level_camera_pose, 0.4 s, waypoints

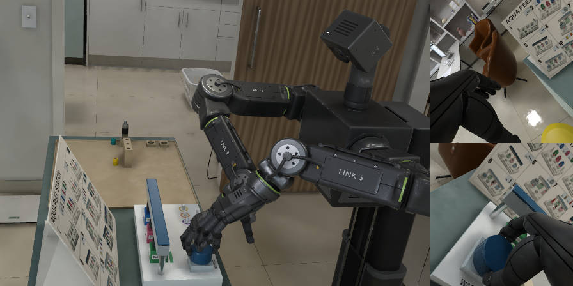R 49 751 1089, 0 100 0, -99 0 -16, 48, tips 12 9 104, 20 69 105, 4 69 105, -8 35 48, -18 35 43. L 79 547 834, 0 100 0, 98 0 22, 81, tips 13 10 103, 18 -89 104, 3 -90 105, -11 -90 102, -24 -88 86. Base. Camera 836, 4 39 92, 99 -11 0
R512688522500600500401500484048t500500500i500500500m500500500r500500500l500500500 L520637458500600500598500522081t500500500i500500500m500500500r500500500l500500500 B500500500

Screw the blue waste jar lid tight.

R512688523500600500412500452058t501494500i500507500m500507500r500500501l500500501 L519637459
